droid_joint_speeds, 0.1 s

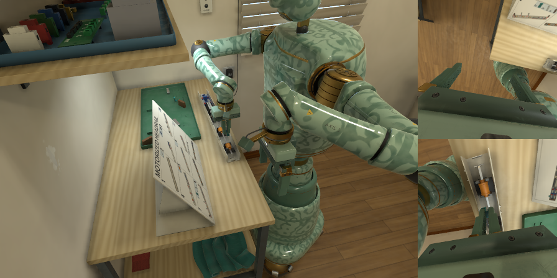R joints 91 22 -103 124 107 -97 42, 320 -54 82, -1 -1 -100, 100 2 -1, 8. L joints 107 91 -83 133 148 -129 90, 310 385 247, 0 1 -100, 0 -100 -1, 110. Torso joints 340. Base. Camera 539 814 735, -13 -78 -61, -98 20 -6

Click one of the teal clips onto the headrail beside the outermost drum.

[0.01, -0.71, 0.00, -0.38, 0.08, 0.03, 0.31, 1.00, 0.00, -0.01, 0.00, 0.01, 0.01, -0.01, 0.02, 0.00, 0.000, 0.000, 0.000, 0.00]
